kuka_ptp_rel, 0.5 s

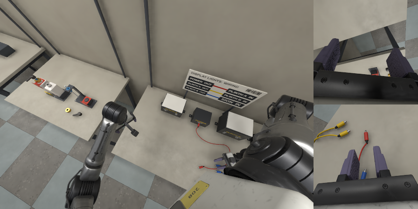R joints 0 70 -113 99 -125 -47 -46, -42 -324 900, 32 76 -57, 92 -39 0, 31. L joints 39 7 -53 100 39 -115 63, 448 -4 1094, 0 0 -100, 0 100 0, 94. Torso joints 571. Base. Camera 209 -37 1698, 35 -26 -90, -60 -80 0

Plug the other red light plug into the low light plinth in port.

R: PTP_REL {A1 -0.19, A2 -2.22, A3 2.16, A4 2.33, A5 3.80, A6 3.97, A7 -3.80}
